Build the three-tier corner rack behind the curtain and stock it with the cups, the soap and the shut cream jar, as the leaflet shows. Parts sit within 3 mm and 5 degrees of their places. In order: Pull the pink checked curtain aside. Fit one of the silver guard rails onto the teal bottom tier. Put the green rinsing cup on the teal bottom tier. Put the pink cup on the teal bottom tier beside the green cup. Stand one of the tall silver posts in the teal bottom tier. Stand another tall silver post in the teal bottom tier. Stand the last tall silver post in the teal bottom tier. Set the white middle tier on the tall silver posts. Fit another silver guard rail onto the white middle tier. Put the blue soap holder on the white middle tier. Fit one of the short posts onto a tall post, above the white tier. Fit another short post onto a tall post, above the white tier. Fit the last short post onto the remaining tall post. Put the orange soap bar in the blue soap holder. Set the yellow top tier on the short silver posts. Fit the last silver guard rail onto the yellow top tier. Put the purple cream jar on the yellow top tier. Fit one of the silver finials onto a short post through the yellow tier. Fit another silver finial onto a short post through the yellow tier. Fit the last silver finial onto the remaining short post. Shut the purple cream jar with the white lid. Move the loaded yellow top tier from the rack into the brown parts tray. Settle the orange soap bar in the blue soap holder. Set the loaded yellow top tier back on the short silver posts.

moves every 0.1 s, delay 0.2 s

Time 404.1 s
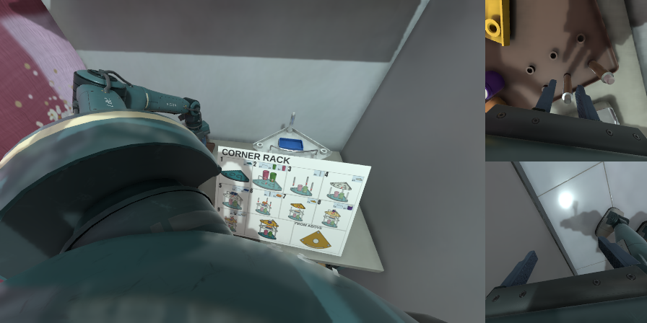C545 R559735156503600498406503535110e546606155 L450629397499600500579501561035e422536339 E552546

L501503501
L502507500
L502506500
hold
hold
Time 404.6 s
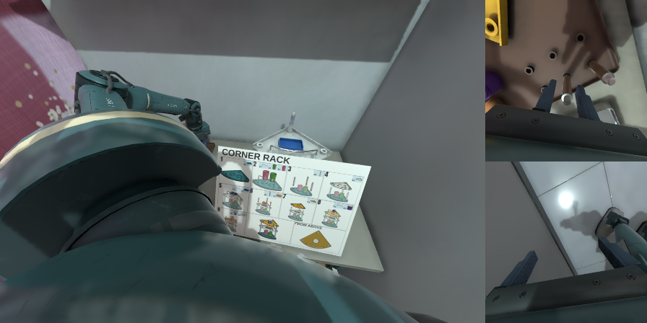C545 R559735156503600498406503535110e546606155 L450630397499600500580501561035e423537340 E552546

hold
L500500500501500500464
hold
hold
hold
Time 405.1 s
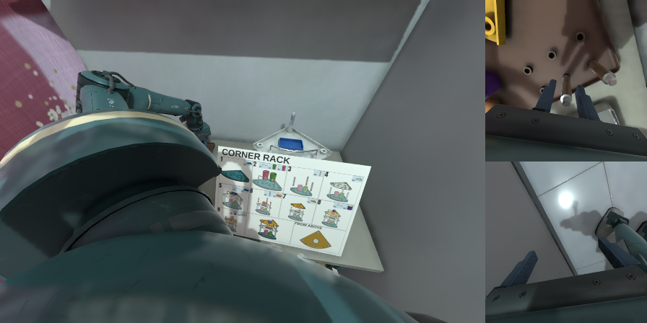C545 R559735156503600498406503535110e546606155 L451630397499600501580500561034e423537340 E552546

hold
hold
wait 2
L500491499
L501480499499500500500
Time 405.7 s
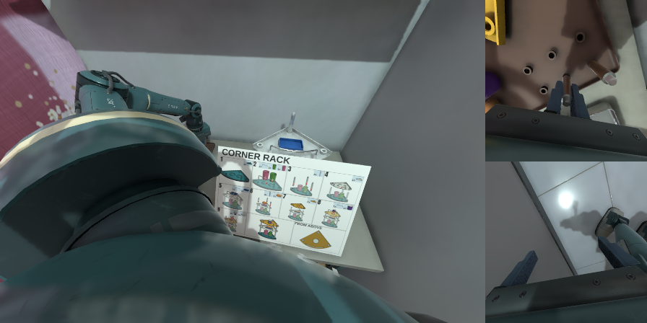C545 R559735156503600498406503535110e546606155 L451630397499600501580500561015e423537340 E552546

L505468499
L509461499
L515459497e491497493
L519460495
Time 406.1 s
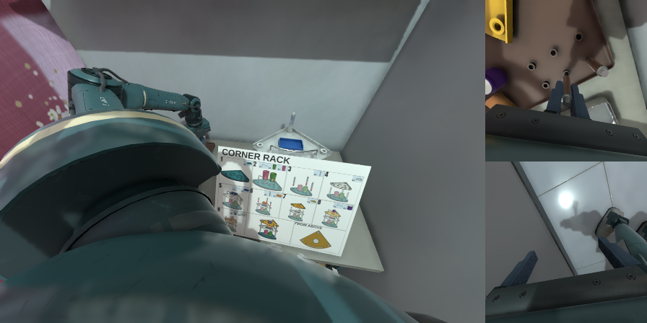C545 R559735156503600498406503535110e546606155 L451623397499600500579500561015e421535338 E552546

L521461493
L522462492
L527467490
L532472490
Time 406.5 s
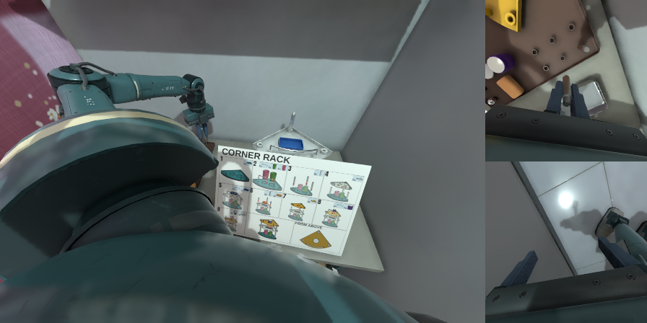C545 R559734156503600498406503535110e546605155 L459605395499600501579500561015e418533335 E552546

L536475488
L537477487
L537478486
L536479486
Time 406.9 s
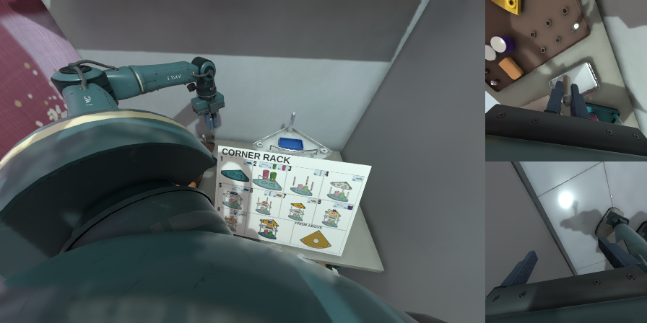C545 R559734156503600498406503535110e546605155 L471592390499600500579501561014e420533337 E552546

L537480487
L538481488
L539482488e524500515
L540482488
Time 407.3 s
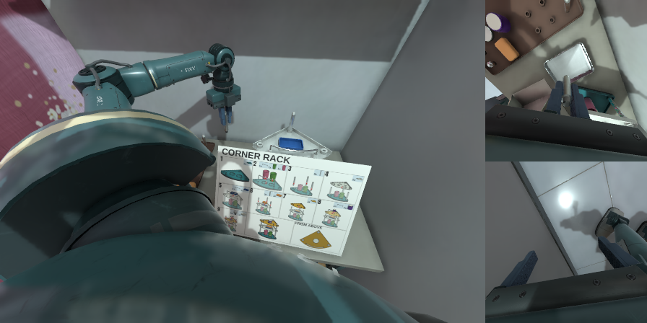C545 R559734156503600498406503535110e546605155 L487583385499600500579501561014e426535342 E552546

L541486488
L542491488
L544495490
L546498491500500499500
